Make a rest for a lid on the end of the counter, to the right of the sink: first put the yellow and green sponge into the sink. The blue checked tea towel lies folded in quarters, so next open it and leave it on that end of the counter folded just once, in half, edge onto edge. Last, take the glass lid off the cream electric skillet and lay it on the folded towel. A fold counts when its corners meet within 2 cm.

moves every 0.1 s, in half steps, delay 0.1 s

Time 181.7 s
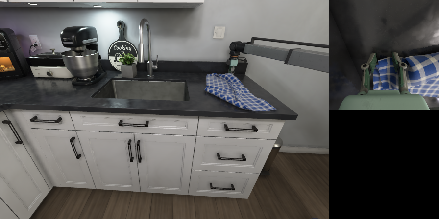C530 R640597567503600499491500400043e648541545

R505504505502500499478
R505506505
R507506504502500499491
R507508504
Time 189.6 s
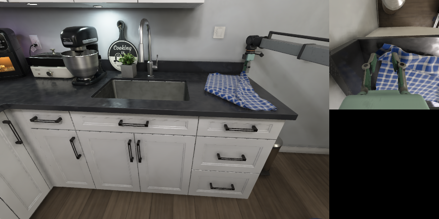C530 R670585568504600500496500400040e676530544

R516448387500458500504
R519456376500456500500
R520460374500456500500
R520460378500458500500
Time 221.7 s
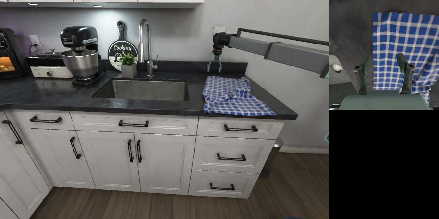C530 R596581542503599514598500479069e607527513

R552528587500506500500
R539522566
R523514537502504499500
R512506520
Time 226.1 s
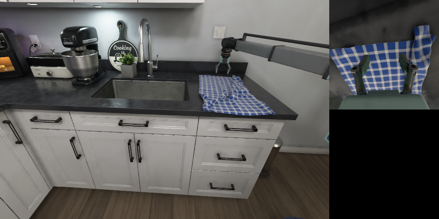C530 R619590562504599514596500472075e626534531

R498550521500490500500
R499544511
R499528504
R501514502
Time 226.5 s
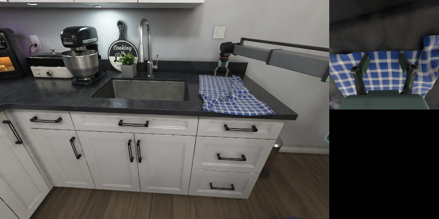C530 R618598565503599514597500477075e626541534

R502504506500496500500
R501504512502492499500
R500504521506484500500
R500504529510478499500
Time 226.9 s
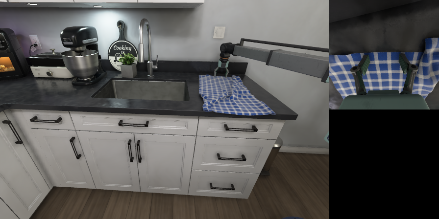C530 R619598566503599514598500480075e626543535

R500502535514474498500
R501502539514474498500
R499502534512476499500
R499500527508482498500
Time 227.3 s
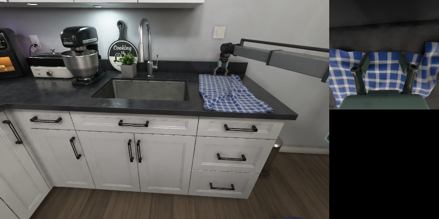C530 R619598571501598521600501493075e627543536

R500488515506488498500
R500472506
R501450498
R506432492500500500494
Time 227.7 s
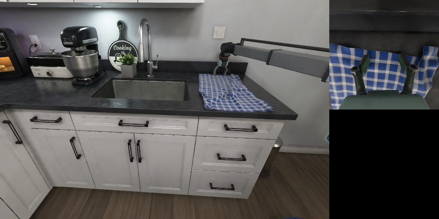C530 R619596574500597524600500500075e628542537

R525430487498502501500
R549436482496504501485
R580452473494504500500
R601462469492506500493
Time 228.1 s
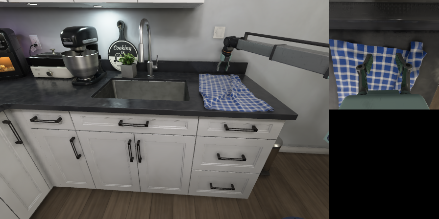C530 R623585572500597523600500499060e631533535

R611474467492506500500
R606482470492506500500
R587486476494504500497
R564490482
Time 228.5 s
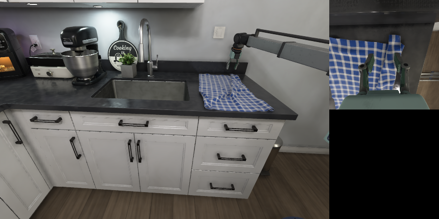C530 R640581567500598519600500496050e646528532

R538494489
hold
hold
hold
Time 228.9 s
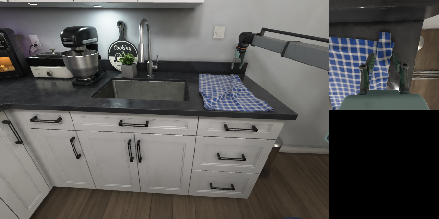C530 R647580565501598518600500495050e653526531

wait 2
R503508512502502501497
R507516523506502500490
R512530542511500501500
R515540554515500502496
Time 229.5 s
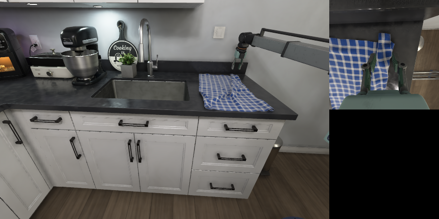C530 R647581566501598519600500494039e653527531

R516550558518500503500
R515554554516500504500
R509556541
R505550526
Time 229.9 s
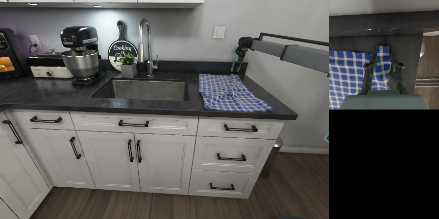C530 R650588575499596527600502494035e656535535

R501546512
R501538504
R501524502
hold
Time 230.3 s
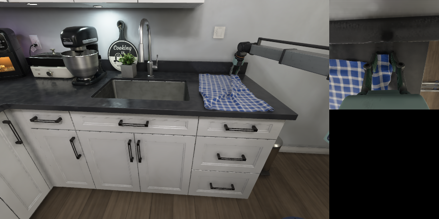C530 R650596578499596529600503495035e657542537

hold
hold
R496506501499500498490
R494506500499500498490
R490506501499500498490
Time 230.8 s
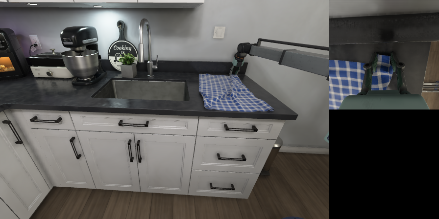C530 R650596578499596529600503495035e657543537

R490506501500500500490
R488506501500500500490
R488506501500500500490
R490508501499500498491
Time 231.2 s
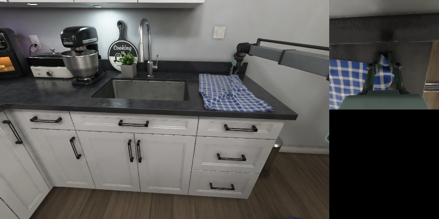C530 R649596578498596530600503495017e656543537

R490508501499500498492
R492508500
R494508500500500500495
hold
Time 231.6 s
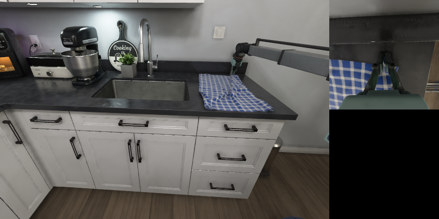C530 R647596578499596530600503495005e654543537

R498506501
R498494501
R498480499
R497460497
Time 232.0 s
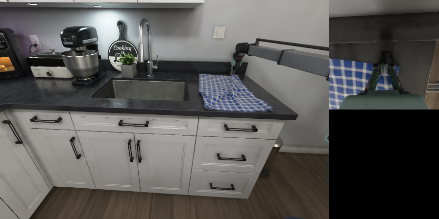C530 R647596578499595530600503495002e654542537

R498444494
R498440494
R498450494
R499468496
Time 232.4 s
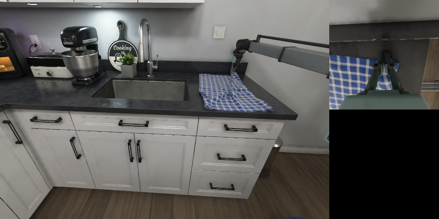C530 R646589578499595530600503495002e653536537

hold
hold
hold
hold
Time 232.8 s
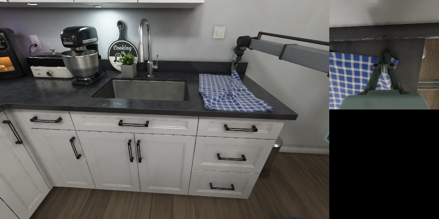C530 R646585577499596530600503495002e653532536

R501484498
R502464493502500499500
R503432487504500499500
R503408481506500498500
R496390478508500498500
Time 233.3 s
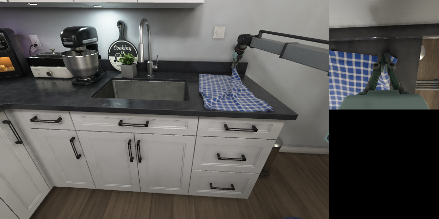C530 R646580576499595530600503495002e654528535

R486384479508500498500
R464388483510500497500
R440396488509500495500
R417410492510500497500
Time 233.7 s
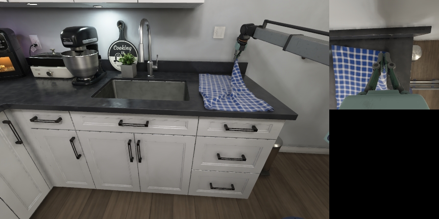C530 R645562573500594534600502495002e652513530

R401426497508500498500
R390450502508500498500
R384474508
R382504515504500499500
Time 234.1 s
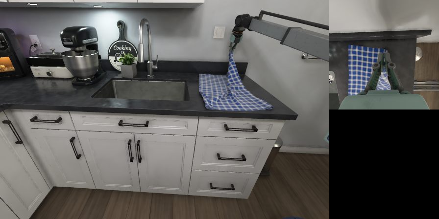C530 R630549572502592539600501495002e638502527

R387532519
R392554522
R398568522
R405576523
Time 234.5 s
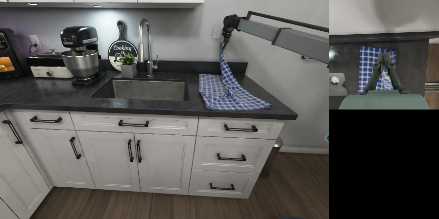C530 R612552575502592540600500494002e621505529

R415580522
R425584521
R437584520
R445586518
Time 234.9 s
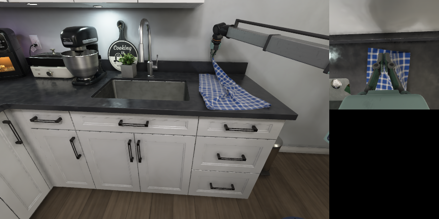C530 R597564579502591540600500494002e607516533

R451584518
R461576517
R471562514
R481538507
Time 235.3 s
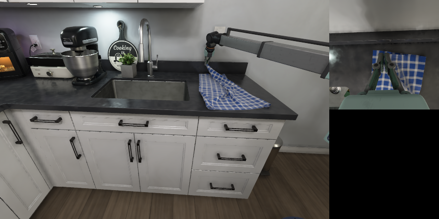C530 R589578582502591540600500495002e599528537

hold
hold
hold
hold
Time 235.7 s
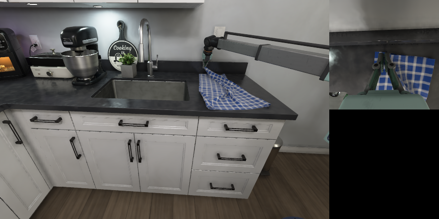C530 R586583583502591540600500495002e597532538

hold
R494514502502500499500
R489530505
R483550507504500499500
R481558507
R485558504
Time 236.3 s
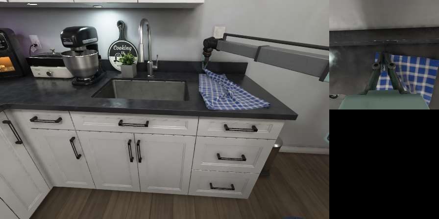C530 R585587583502591541600500495002e596536538

R487550504502500499514
R487530504
R482514501500500500524
R473504501
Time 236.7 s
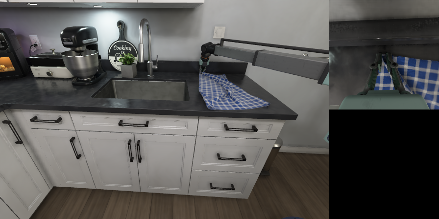C530 R583595584502591542600500495017e594544538

R469502500500500500508
R469502502
R475498501
R485482498
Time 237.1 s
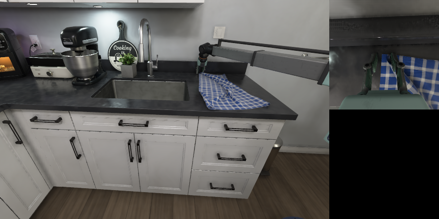C530 R578596584502591542600500494036e589544538

R492460492
R495434483
R495418468
R494416443496500501500
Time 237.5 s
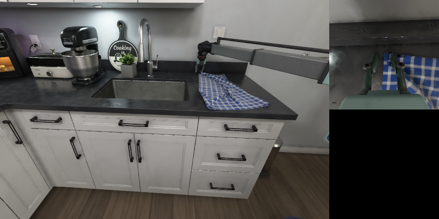C530 R576591583503591542600500494035e588540538

R495426414490500501497
R496446389486500502500
R495460371485500500500
R496472360484500500500
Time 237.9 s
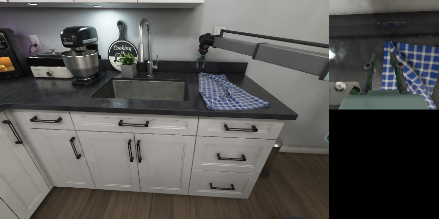C530 R575578572502592539600500495033e587528528

R493474357484500500500
R495476356484500500500
R495478356484500500497
R492482355484500500500
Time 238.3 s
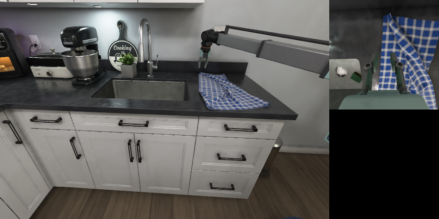C530 R574574549502595531600500495033e587522511

R494484354484500500500
R492492355485500500500
R492498353485500500500
R492506353488500501500
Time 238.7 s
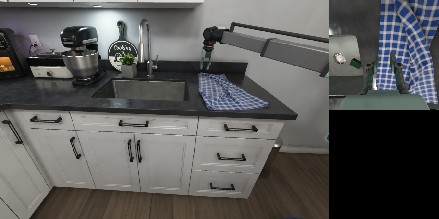C530 R573571525501597523600500495030e587519493

R492512353490500501500
R492516353490500501500
R490518353492500500500
R490520355490500501500
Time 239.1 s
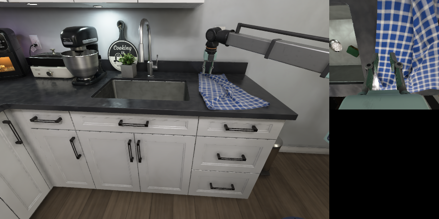C530 R572572501501599517600500495029e588520473

R490520355492500500500
R490520355490500501500
R490520355490500501500
R492520353490500501500
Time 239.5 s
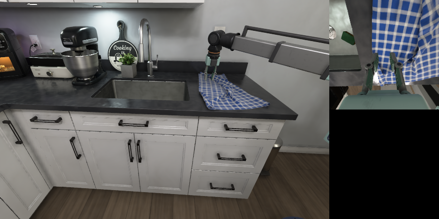C530 R570576478500599512600500495030e587522453

R492520353490500501500
R491520357492500500500
R491518365492500500500
R492514390494500500500
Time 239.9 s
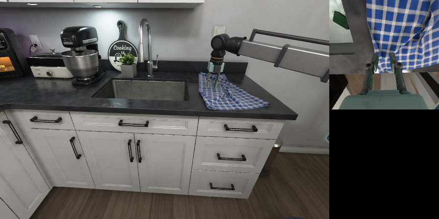C530 R568579454500600507600500495030e588525434

R495510416494500500500
R497506451
hold
hold
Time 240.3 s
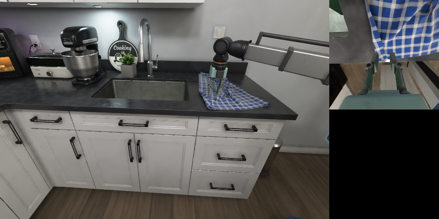C530 R567581438500600504600500495029e587527422

hold
R500500500
hold
R501508498500500500495
R503522495
R504542493500500500486
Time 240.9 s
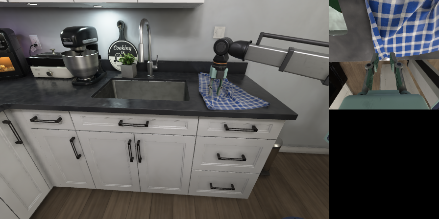C530 R567581437500600504600500495030e587527421

R507560488
R507566488
R506560490
R503548495
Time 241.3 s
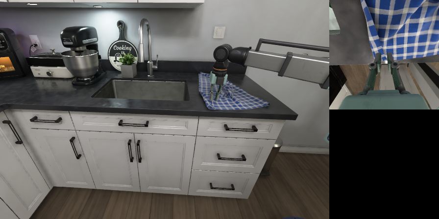C530 R568589436500600504600500495016e588534420

R499540498
R499530498
hold
R496508501500500500512
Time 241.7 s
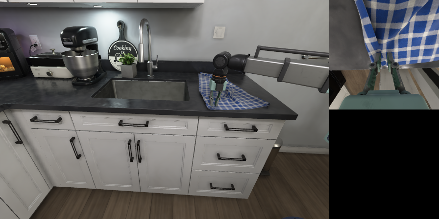C530 R568597435500600504600500495016e589540419

R490506501
R484506500500500500526
R480506502
R478506502500500500515
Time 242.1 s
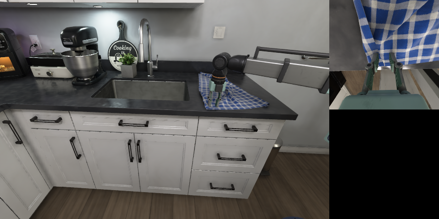C530 R567597435500600504600500495040e588541419

R478506502
R477508500500500500516
R477508500
R477510500500500500516
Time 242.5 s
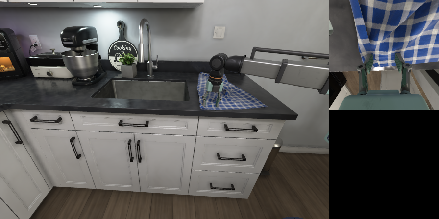C530 R564598435500600503600500495066e585541420

R480510502
R482510503
hold
R494498502
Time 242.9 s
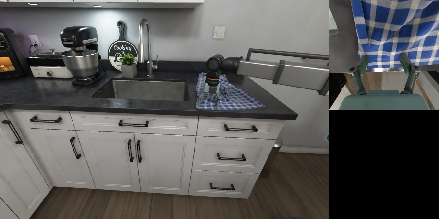C530 R560599436500600504600501495082e581543420

R496484501
R498464501
R499442502
R509428510500500500489
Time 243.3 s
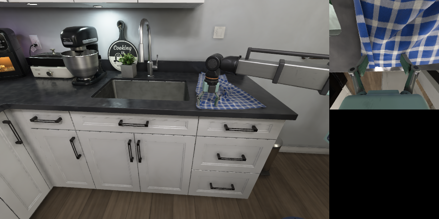C530 R559597436500600503600500495082e581541420

R522422521
R541424534500500500474
R554430543
R556442544499500498495
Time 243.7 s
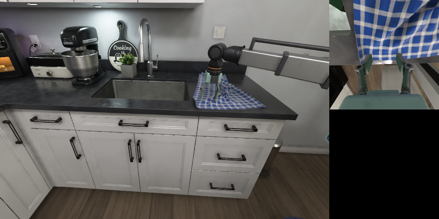C530 R562585438500600503600501495055e583531422

R548456538
R532472526
R518486514
R508494506
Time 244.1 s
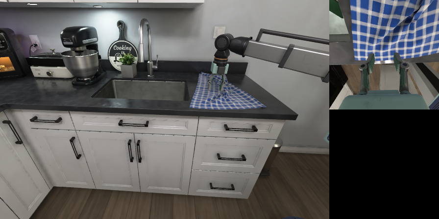C530 R570577445500600503600500495050e590524428

R502498501
hold
hold
R516502498
R536504496500496500497
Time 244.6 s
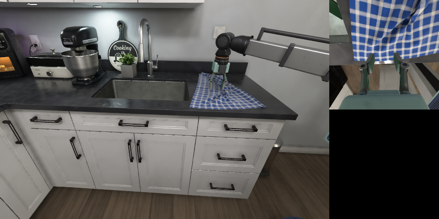C530 R571576446500600503600500495050e591523428

R571508493501494502500
R597512491501490502496
R620514489500488500500
R632516488500486500500
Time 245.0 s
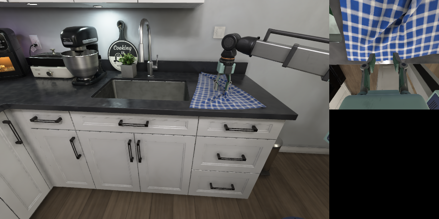C530 R580577445500600503600500497046e599524427

R636516489500486500500
R638516488500488500496
R638516488501488498500
R637516486501488498500
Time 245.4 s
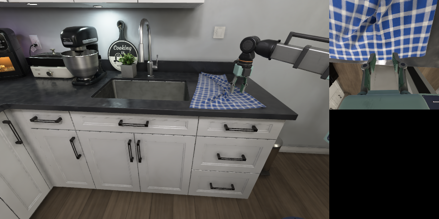C530 R602580443499600503600501505042e620527423

R634514487501488498500
R625514488500488500500
R603512490500490500500
R577510493500492500497
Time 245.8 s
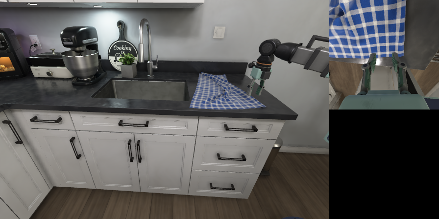C530 R623582441499600504599500512042e640529419

R545506496
R522502498
hold
hold
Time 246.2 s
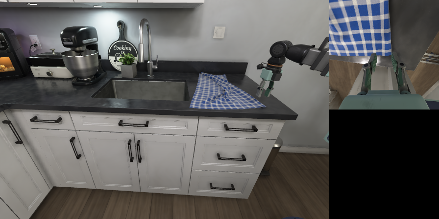C530 R633584440499600504599501515039e649530417

hold
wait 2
R501512498500498500500
R505526496500498500496
R512544490500496500500
